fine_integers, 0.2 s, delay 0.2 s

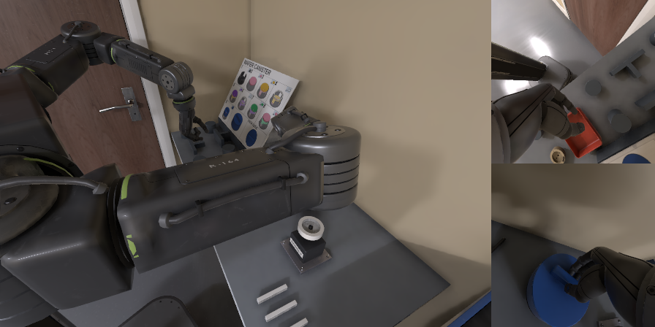R 620 -170 920, -8 9 -99, 65 -75 -12, 11, tips 11 29 103, 18 52 104, 3 53 104, -11 53 102, -23 48 91. L 477 154 1002, 68 -18 -71, 69 -18 70, 9, tips 13 -24 105, 13 -54 105, 6 -37 63, -8 -34 55, -18 -33 50. Base. Camera 131 -421 1352, 56 59 -58, 72 -69 -1
62022,-16964,91995,-28317,-10653,674,1050,1059,2931,10311,1794,5190,10438,346,5292,10373,-1146,5347,10194,-2308,4839,9090,47717,15444,100195,19437,15024,6128,905,1252,-2385,10482,1311,-5442,10540,561,-3657,6259,-846,-3379,5519,-1802,-3303,4987,0,0,0

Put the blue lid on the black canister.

62280,-17100,91421,-29262,-443,115,0,1622,5541,9004,1720,3870,9942,322,4608,10224,-1040,4884,10119,-2311,5051,9189,47887,15464,100151,19450,15032,6112,867,1290,-2428,10432,1308,-5427,10536,559,-3661,6272,-848,-3378,5521,-1780,-3313,4991,-3,8,5
